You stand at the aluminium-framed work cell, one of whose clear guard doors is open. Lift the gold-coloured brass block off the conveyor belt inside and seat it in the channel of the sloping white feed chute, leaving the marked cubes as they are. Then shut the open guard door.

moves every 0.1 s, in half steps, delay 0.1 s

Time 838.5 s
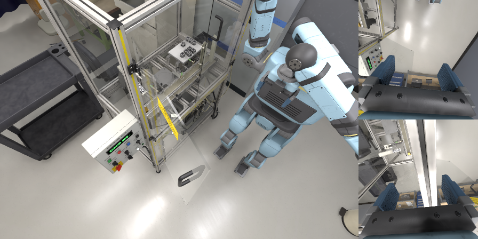C562 R497598439500600500574500433094e585599446 L590645355500600500574500433094e659644298

hold
R496496497497500504500
R493492493496500509500e503500492
R488486488493500515500e507502483
R483480481490500523500e510502477
R480478474489500526500e511502474
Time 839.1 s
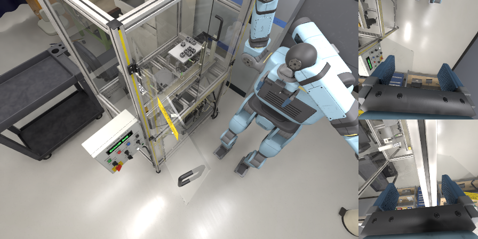C562 R494595436488599495574505432094e586599443 L590645355500600500574500433094e659644298

R477476467489500528500e512504470
R476476465489500526500e506506469
R478480464490500521500e502508468
R489486449493496517500e505510460
R506488432495488515500e520508459
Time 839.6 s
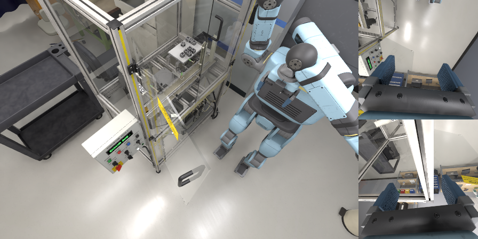C562 R489589426467593485572515432094e588601433 L590645355500600500574500433094e659644298

R525490417498484512500e533504463
R541490410500480510500e540502469
R546494413501478508500e542502471
R547502421503478505500e538504472
R543512431504478501500e537504474
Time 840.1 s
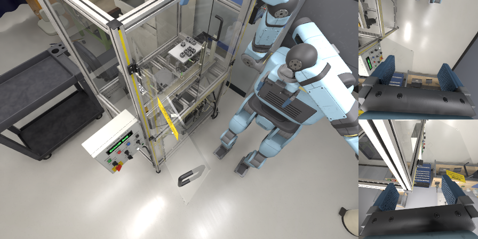C562 R499588402463590479582522447094e598602424 L590645354500600500574500433094e659644298

R543520433504478501500e540506473
R542526438506480499500e541506475
R542528449508482499500e536506478
R535524462506484499500
R525518474504488499500
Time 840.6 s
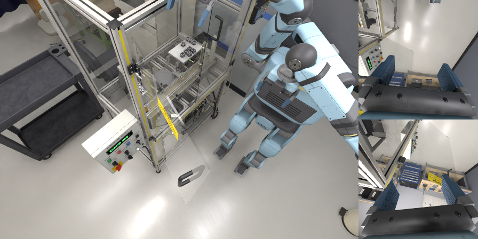C562 R510594387467592478590524465094e609604418 L590645354500600500574500433094e659644298

R513512486502494498500
hold
hold
hold
R502500500
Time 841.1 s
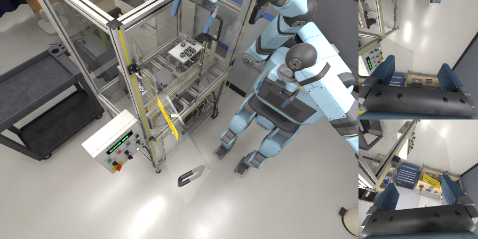C562 R512596385468592478591524467094e610604417 L590645355500600500574500433094e659644298

R502502500 L502502500
R502510500e500510502 L500510500e500510500
R500520500e498520502 L498522500e500522500
R498530500e496532501 L498530500e500532500
R498540500e498538500 L500538500e500538500
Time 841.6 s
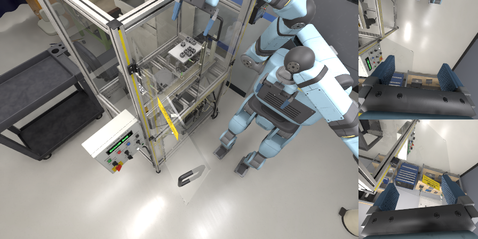C562 R512600385468592478591524467094e610608417 L590649355500600500574500433094e659648298

R498548500e502542498 L500548500e500544498
R500552500e505542497 L500552500e499546496
R502550500e505542497 L500548498e501546496
R502542500e500542500 L500542500e500542498
R500540500e498542502 L500540500e500542500
